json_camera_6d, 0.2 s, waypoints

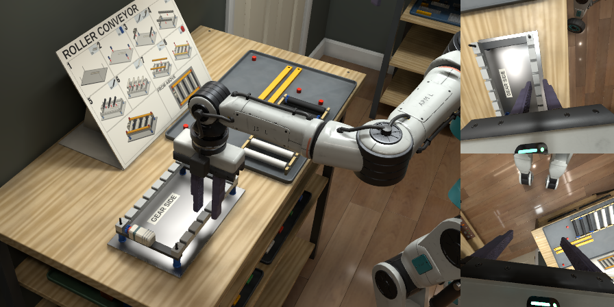R 418 -397 1477, -4 76 64, -86 30 -41, 128. L -46 110 1189, -5 76 65, 88 33 -33, 30. Base. Camera 1732, 4 -76 -64
{"right": {"position": [0.418, -0.397, 1.477], "rotation": [0.505, 0.572, -0.646, -0.862, 0.298, -0.411], "gripper": 0.128}, "left": {"position": [-0.046, 0.110, 1.189], "rotation": [0.464, -0.556, 0.690, 0.885, 0.331, -0.328], "gripper": 0.030}, "base": [0.000, 0.000, 0.000]}

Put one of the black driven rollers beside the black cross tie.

{"right": {"position": [0.418, -0.397, 1.477], "rotation": [0.505, 0.572, -0.646, -0.862, 0.298, -0.411], "gripper": 0.128}, "left": {"position": [-0.045, 0.100, 1.182], "rotation": [0.468, -0.554, 0.689, 0.883, 0.334, -0.331], "gripper": 0.030}, "base": [0.000, 0.000, 0.000]}
